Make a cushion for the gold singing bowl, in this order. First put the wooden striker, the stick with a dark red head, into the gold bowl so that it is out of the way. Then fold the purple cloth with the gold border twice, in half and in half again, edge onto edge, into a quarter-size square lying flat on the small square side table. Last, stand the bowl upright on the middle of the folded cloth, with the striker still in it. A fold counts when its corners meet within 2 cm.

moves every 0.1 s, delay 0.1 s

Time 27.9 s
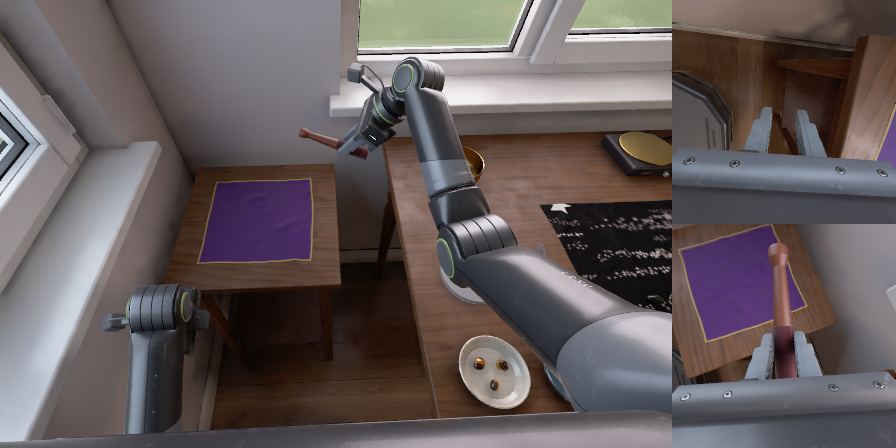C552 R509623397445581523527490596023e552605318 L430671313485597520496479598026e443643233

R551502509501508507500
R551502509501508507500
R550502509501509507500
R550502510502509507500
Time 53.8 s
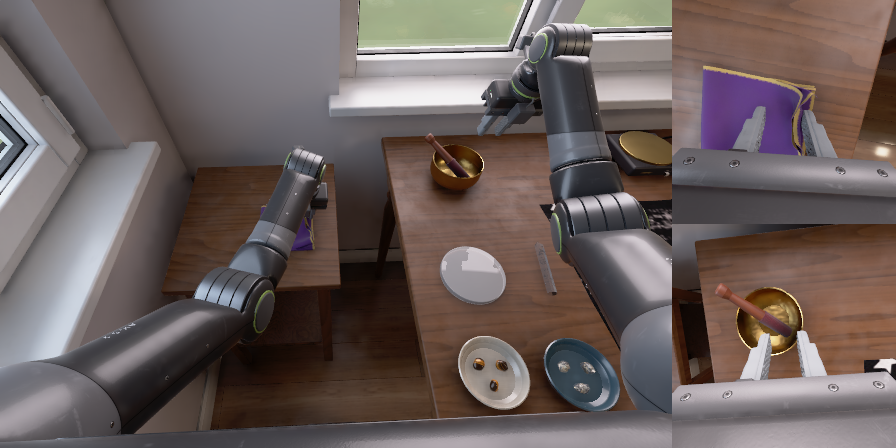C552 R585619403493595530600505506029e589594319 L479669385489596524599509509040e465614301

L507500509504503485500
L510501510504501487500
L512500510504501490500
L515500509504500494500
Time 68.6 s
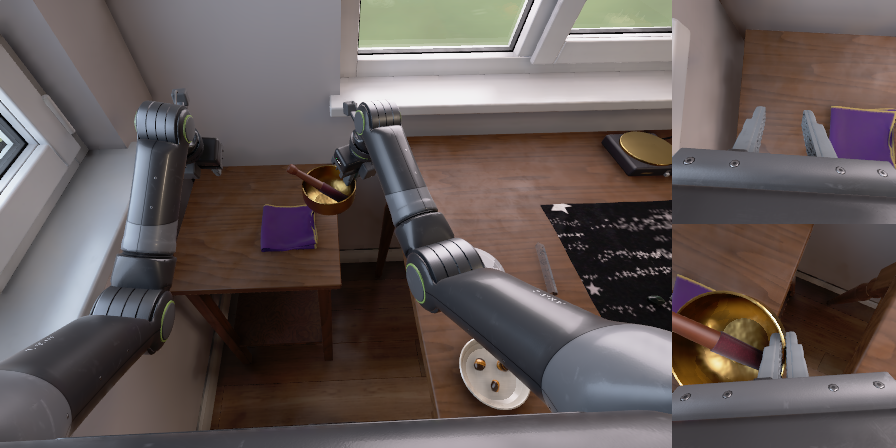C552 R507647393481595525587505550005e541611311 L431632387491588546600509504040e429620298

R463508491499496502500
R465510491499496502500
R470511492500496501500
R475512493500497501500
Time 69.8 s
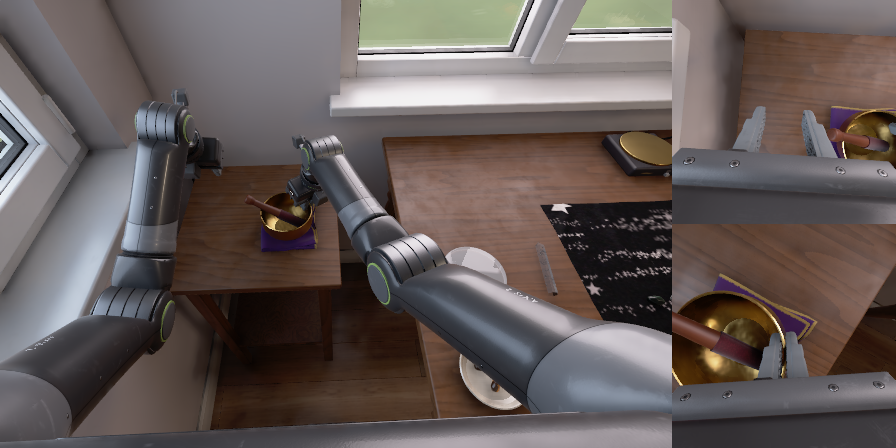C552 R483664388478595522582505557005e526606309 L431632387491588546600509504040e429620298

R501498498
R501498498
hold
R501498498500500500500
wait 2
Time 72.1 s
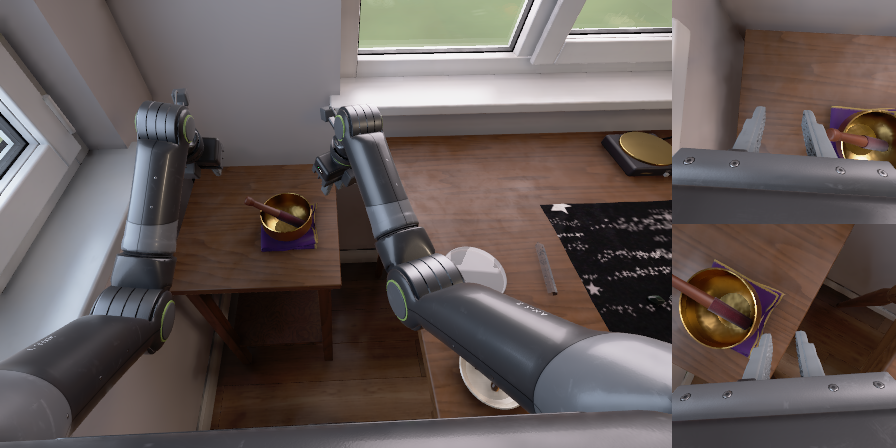C552 R501642385478595523582505557026e534613306 L431632387491588546600508504040e429620298

R526484498
R516490498
R507495499
hold
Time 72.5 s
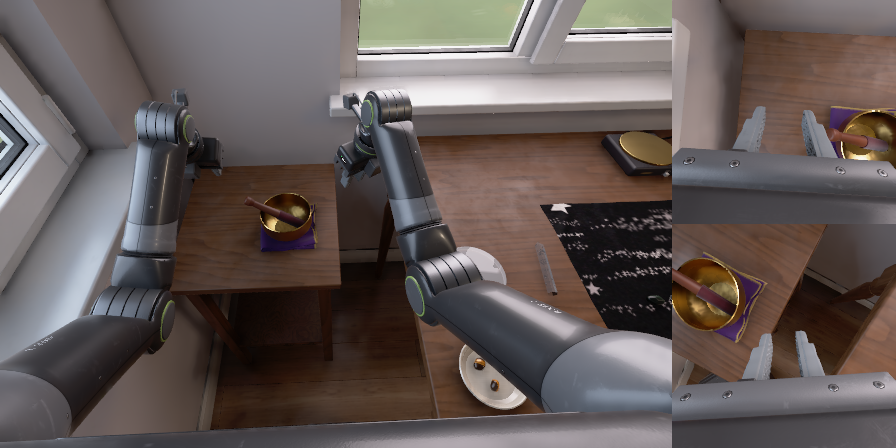C552 R510636384478595522582505558026e541614308 L431632387491588546600509504040e429620298

hold
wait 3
R502500499
hold
hold
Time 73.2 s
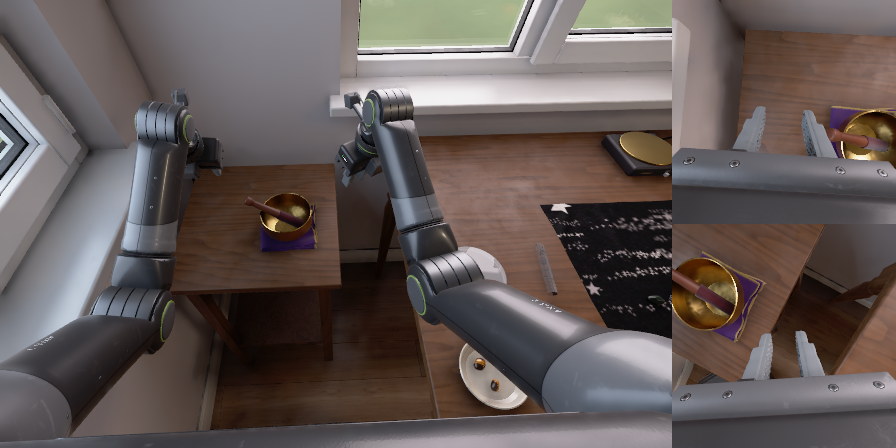C552 R511636384478595522582505557026e541614308 L431632387491588546600509504040e429620298

R501499499
hold
hold
hold
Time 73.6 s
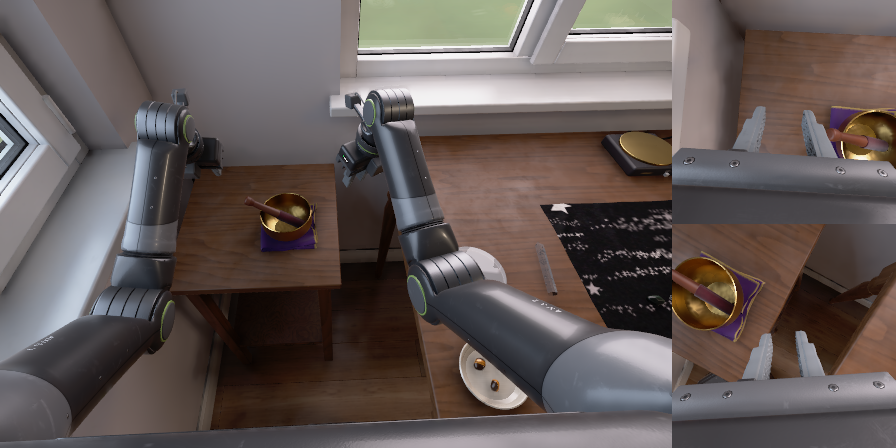C552 R511636384478595522582505557026e542614308 L431632387491588546600509504040e429620298

hold
hold
hold
hold
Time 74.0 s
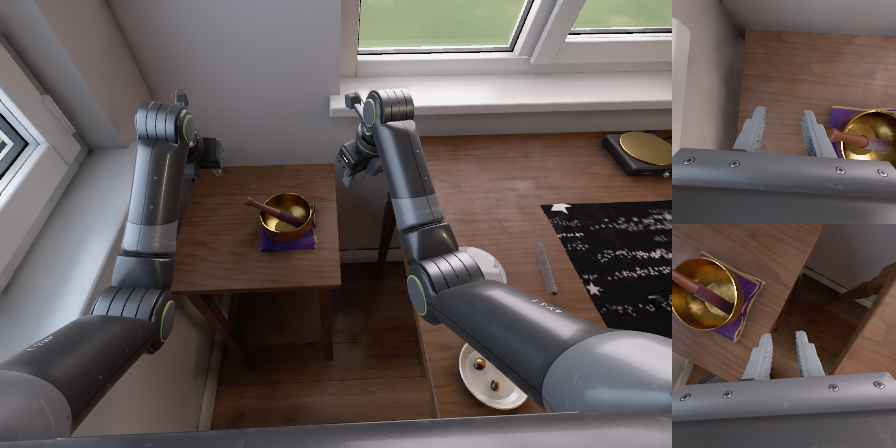C552 R511636384478595522582505557026e542614308 L431632387491588546600509504040e429620298

done
